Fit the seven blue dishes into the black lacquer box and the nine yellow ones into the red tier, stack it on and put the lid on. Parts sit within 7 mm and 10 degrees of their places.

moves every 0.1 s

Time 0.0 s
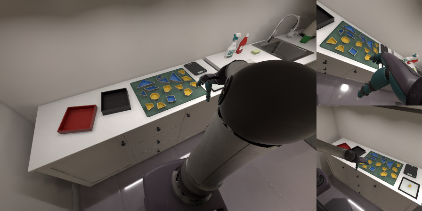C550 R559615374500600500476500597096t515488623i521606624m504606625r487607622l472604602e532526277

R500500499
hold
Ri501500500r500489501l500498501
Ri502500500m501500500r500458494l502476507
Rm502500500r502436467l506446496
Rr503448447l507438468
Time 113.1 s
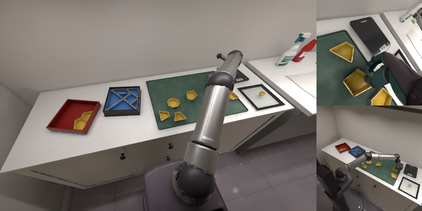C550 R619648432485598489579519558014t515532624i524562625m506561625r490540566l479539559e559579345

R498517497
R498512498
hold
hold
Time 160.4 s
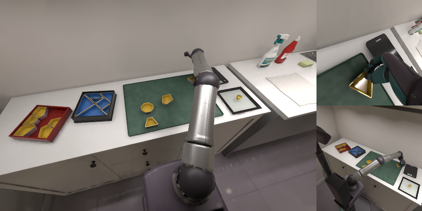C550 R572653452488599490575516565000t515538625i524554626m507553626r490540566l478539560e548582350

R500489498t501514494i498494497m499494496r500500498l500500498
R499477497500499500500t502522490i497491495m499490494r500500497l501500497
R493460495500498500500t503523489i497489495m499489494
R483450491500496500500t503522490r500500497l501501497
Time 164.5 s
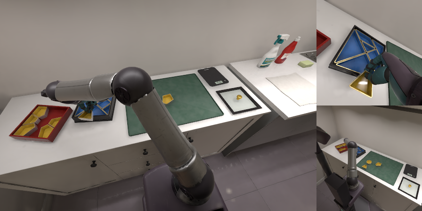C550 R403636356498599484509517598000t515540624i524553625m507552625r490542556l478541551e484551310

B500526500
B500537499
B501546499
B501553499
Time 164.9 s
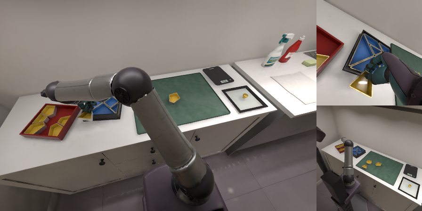C550 R403636356498599484509516598000t515540624i524553625m507552625r490543556l478541551e484551310

B500558500
B500561500
B501562499
B501561499
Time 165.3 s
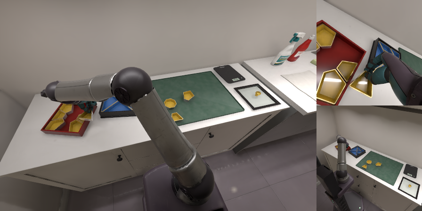C550 R403636356498599484509516598000t515540624i524553625m507552625r490543556l478541551e484551310

B500559499
B500555499
B500548499
B501540500
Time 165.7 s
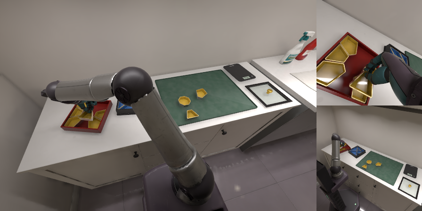C550 R404636356498599484509516598000t515540624i524553625m507552625r490543556l478541551e485550310

B501530500
B500520500
B500509500
hold
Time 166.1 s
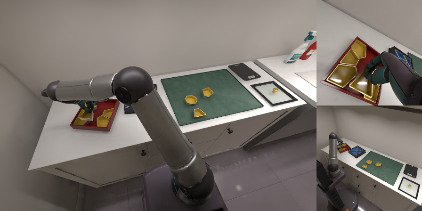C550 R404636356498599484509516598000t515540624i524553625m507552625r490543556l478541551e486550311

hold
hold
hold
hold
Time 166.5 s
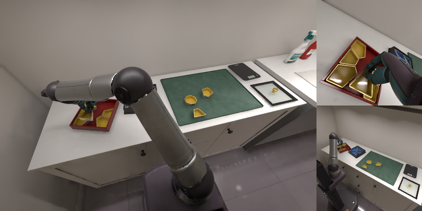C550 R403636356498599484509516598000t515540624i524553625m507552625r490543556l478541551e485551310

hold
hold
R502507495501499499500
R502516490502498499500
R502525489502497498500
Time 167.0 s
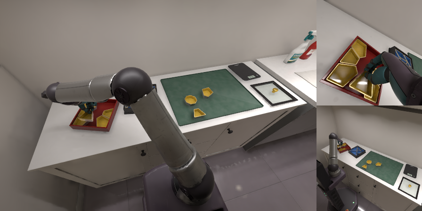C550 R404638355499599484508516598000t515540624i524553625m507552625r490543556l478541551e484551310

R502528491
R502527494
R502524496
R501520497
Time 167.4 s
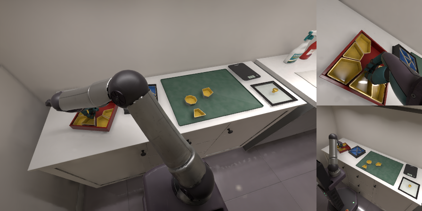C550 R404647353500599486507514599000t515540624i524553625m507552625r490543556l478541551e482553310

R501515499
R500509500
R501504500
hold
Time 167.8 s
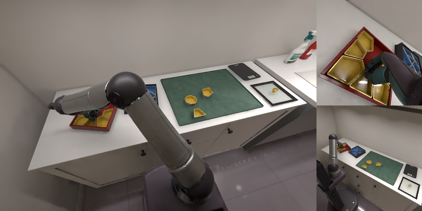C550 R404651353500599486507514599000t515540624i524553625m507552625r490543556l478541551e480554310

hold
hold
Rt501517494i498494498m499491496
Rt500506498i499498499m499497498
Rt500499500i500501500m500501500
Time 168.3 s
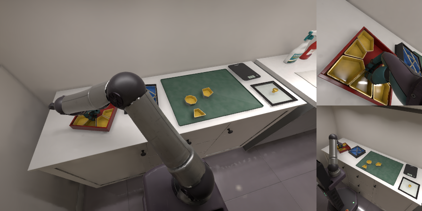C550 R404651353500599486507514599000t515540624i524553626m507553625r490543556l478541551e480554310

Rt500497500i500503500m500503500
Rt500495500i500505500m500505500
Rt500493500i500508500m500509500r500499502l500500503
Rt500495500i500506500m499506500r500498506l500499503
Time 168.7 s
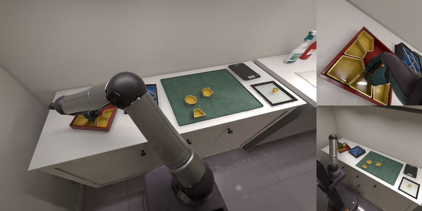C550 R404651353500599486507514599009t515535624i524558625m507558625r490543557l478541551e480554310

Ri500503500r500499504l501498506
R501497499l500499504
R502485500500499500500r500498503l500500503
R506470502500496500500r500498504l500500502
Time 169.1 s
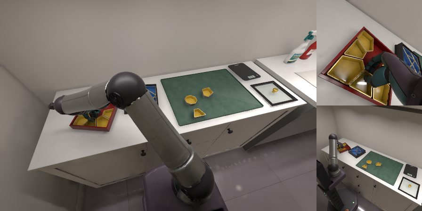C550 R404650353500599485507514599015t515532624i524561625m506562625r490541561l478540557e480554310

R522459508500491500500
R542458514500486500500r500500502
R563468520500482500500r500501501l501500501e561463498
R577481524500479501500r500501501e567466498
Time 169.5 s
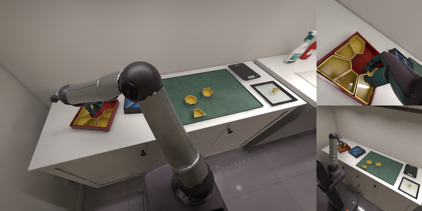C550 R414638357502599486494514599015t515532624i524561625m506562625r490540565l478540558e493545309

R584492527499478500500
R587498528499478500500r500500501l500499501
R587501528499478500500
R587503527500478500500
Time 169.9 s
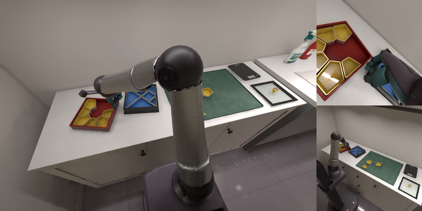C550 R440637366505599485471516594015t515532624i524561625m506562625r490540566l479539560e513536308

R586504527500478500500
R586503527500478500500e562497502
R586501526500477500500
R587500524499477500500
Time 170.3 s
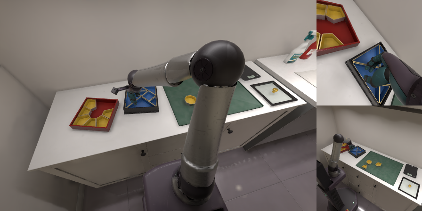C550 R467638375509599487449516584015t515532624i524561625m506562625r490540566l478539560e532534308

R588498523499477500500
R589497522500478500500
R588497524500478500500e577526504
R588498525500478500500
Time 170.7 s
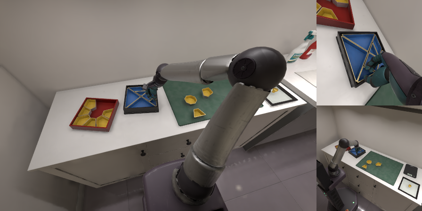C550 R494638383512599489430517569015t515532624i524561625m506562625r490540566l478539560e555539309

R586498527500477500500
R585498527500477500500
R584498526499477500500
R584498525499477499500
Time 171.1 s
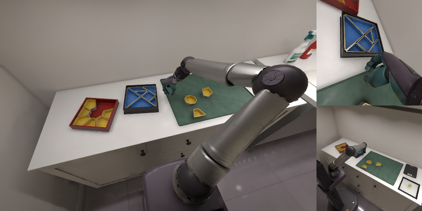C550 R520637392515599492415517550015t515532624i524561625m506562625r490540566l478539560e575551311

R584499526499478499500
R584501527500478499500
R586505526500478499500e527546519
R586508524500478499500
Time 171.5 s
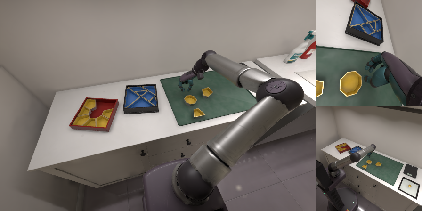C550 R547637401517598495405517528015t515532624i524561625m506562625r490540566l478539560e586564315

R581510521499480499500
R572511518499482499500
R556510514499486499500
R541508511500489499500
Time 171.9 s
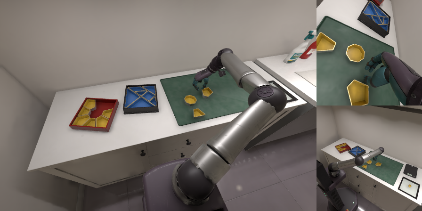C550 R571641408518598498402518508015t515532624i524561625m506562625r490540566l478539560e590577323

R523504507
hold
hold
R501499499
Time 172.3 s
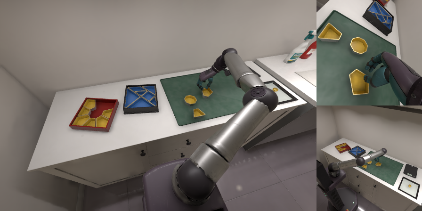C550 R577642410518598499402518502015t515532624i524561625m506562625r490540566l478539560e589580326

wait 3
R499499499
R498499499
R497499499
hold
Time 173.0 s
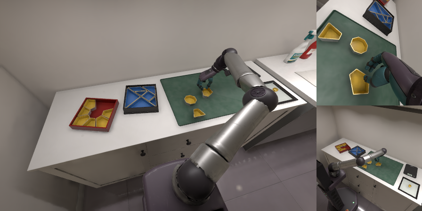C550 R577642410518598499402518502015t515532624i524561625m506562625r490540566l478539560e589580326

hold
R499499499
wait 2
R500508499
R500517500
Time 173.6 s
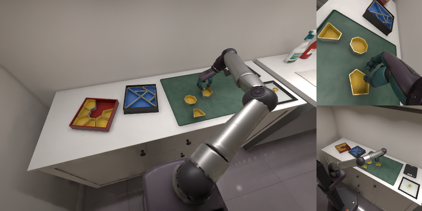C550 R577643410518598499402518502015t515532624i524561625m506562625r490540566l478539560e589580326

R501524500500499500500
R501525500
R500522500
R500519499
